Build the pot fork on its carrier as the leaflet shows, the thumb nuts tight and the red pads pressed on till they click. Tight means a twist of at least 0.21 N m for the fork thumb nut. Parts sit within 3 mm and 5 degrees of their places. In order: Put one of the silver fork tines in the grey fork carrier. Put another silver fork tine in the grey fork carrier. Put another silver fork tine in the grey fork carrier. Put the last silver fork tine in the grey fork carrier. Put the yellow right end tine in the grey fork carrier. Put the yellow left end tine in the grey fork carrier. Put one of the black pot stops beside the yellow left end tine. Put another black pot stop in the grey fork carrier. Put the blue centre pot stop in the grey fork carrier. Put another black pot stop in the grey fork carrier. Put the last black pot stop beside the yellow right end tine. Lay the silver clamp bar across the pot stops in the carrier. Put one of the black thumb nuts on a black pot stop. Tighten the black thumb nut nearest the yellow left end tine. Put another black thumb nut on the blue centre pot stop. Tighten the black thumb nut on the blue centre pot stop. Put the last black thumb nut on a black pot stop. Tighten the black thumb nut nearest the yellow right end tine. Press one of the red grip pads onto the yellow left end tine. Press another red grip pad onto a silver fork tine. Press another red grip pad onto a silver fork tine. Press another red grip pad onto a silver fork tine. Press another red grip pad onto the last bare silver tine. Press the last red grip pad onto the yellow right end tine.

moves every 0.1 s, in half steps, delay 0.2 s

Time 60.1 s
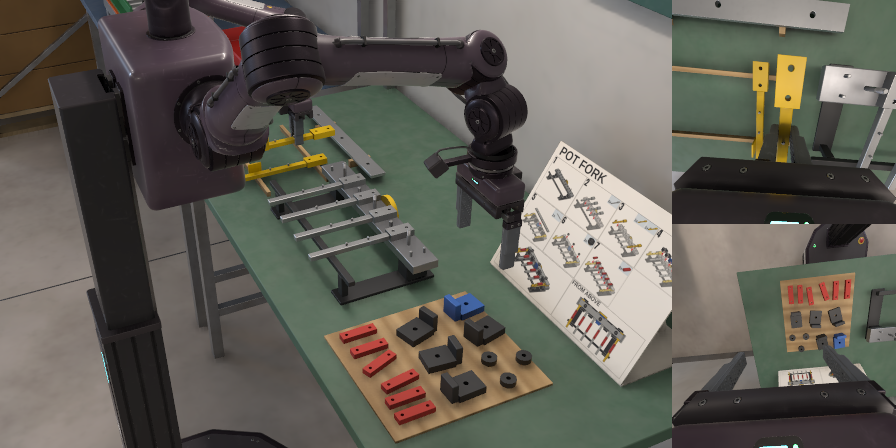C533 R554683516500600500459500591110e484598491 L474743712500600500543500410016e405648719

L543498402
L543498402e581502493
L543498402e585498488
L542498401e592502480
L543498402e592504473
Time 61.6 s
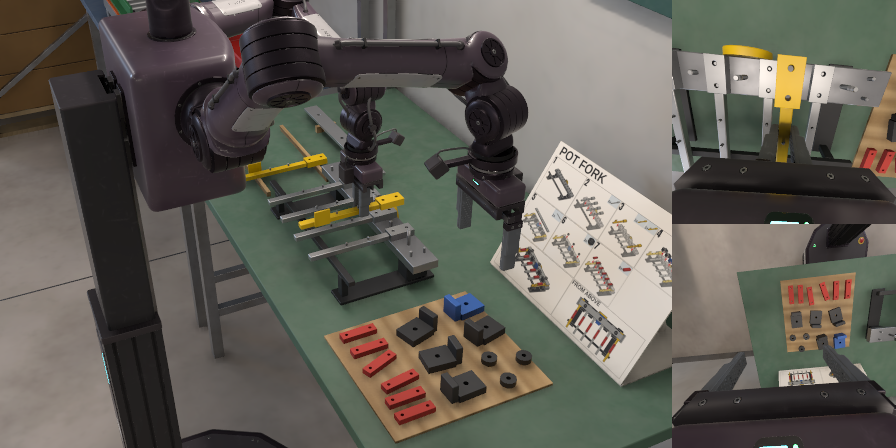C533 R555683516500600500459500591110e484598491 L513744627499600500543500410016e473647686

L540496412e542496408
L533500422e533504419
L523510444e519510434
L514522468e513518456
L505530486
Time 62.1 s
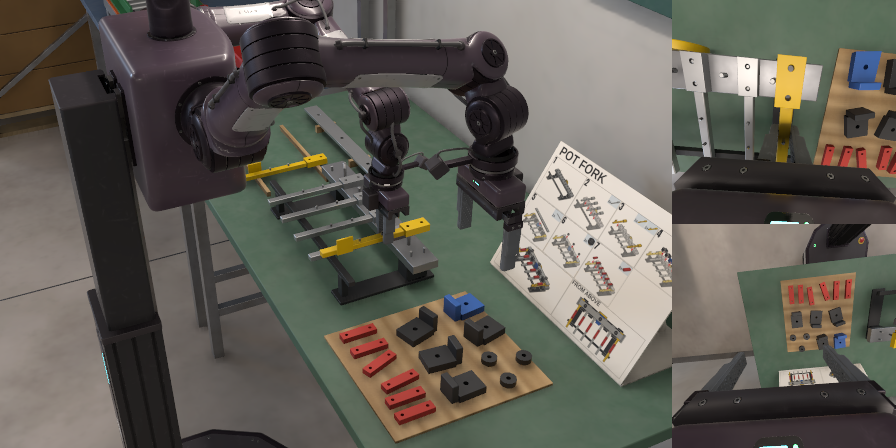C533 R555684516500600500459500591110e484598491 L523746606499600500543501410016e484647663

L499532498
L497524502
hold
L497500500
hold
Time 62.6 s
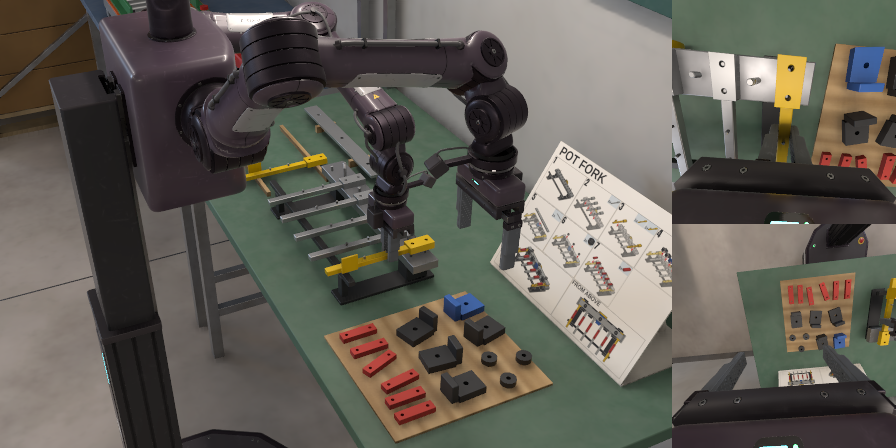C533 R555683516500600500459500591110e484598491 L524752605500600500543500410016e484651660

hold
hold
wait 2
L495498504
L494498505
hold
